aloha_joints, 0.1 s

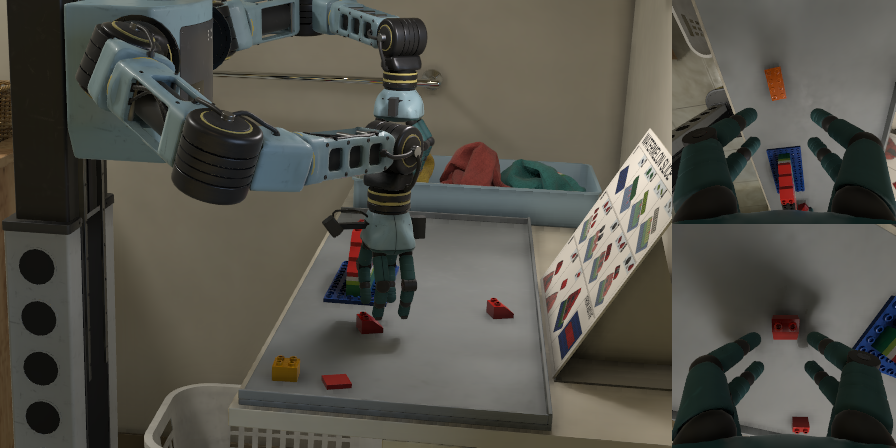R joints 66 51 -80 110 73 -87 -53, 434 -187 50, 0 0 -100, -36 93 0, 47, tips 19 -31 131, 19 32 131, -19 32 131, -19 -31 131. L joints 106 66 -106 120 -86 85 44, 411 249 156, 0 0 -100, 99 -17 0, 55, tips 19 35 131, 19 -36 131, -19 -35 131, -19 36 131. Torso joints 682. Base. Camera 552 -1675 559, -12 96 -26, 99 13 3
[1.844, 1.154, -1.852, 2.102, -1.494, 1.485, 0.762, 0.49, 0.019, 0.035, 0.131, 0.019, -0.036, 0.131, -0.019, -0.035, 0.131, -0.019, 0.036, 0.131, 1.154, 0.890, -1.398, 1.923, 1.275, -1.513, -0.924, 0.42, 0.019, -0.031, 0.131, 0.019, 0.032, 0.131, -0.019, 0.032, 0.131, -0.019, -0.031, 0.131, 0.682, 0.000, 0.000, 0.000]

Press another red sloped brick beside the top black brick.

[1.844, 1.154, -1.852, 2.102, -1.494, 1.485, 0.762, 0.49, 0.019, 0.035, 0.131, 0.019, -0.036, 0.131, -0.019, -0.035, 0.131, -0.019, 0.035, 0.131, 1.126, 0.886, -1.415, 1.913, 1.244, -1.481, -0.916, 0.42, 0.019, -0.031, 0.131, 0.019, 0.032, 0.131, -0.019, 0.032, 0.131, -0.019, -0.031, 0.131, 0.682, 0.000, 0.000, 0.000]
